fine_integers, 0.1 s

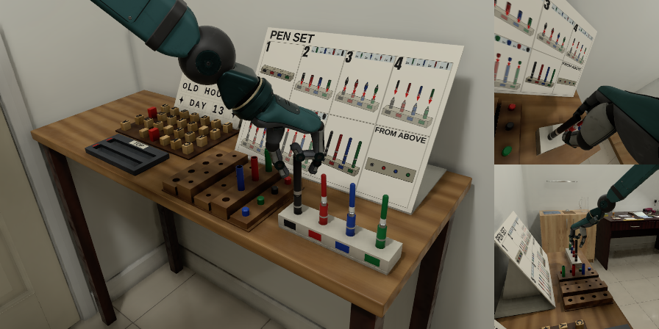R 655 -206 920, 8 3 -100, 91 -42 6, 17, tips 15 24 125, 15 70 126, 6 43 73. Camera 322 -692 1257, 39 78 -48, 88 -48 -7
65548,-20621,92003,26280,16841,1240,1729,1508,2414,12451,1475,6974,12583,623,4312,7313

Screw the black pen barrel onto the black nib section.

65541,-20626,92293,26209,16960,1105,1728,1512,2374,12455,1471,7007,12576,611,4345,7410
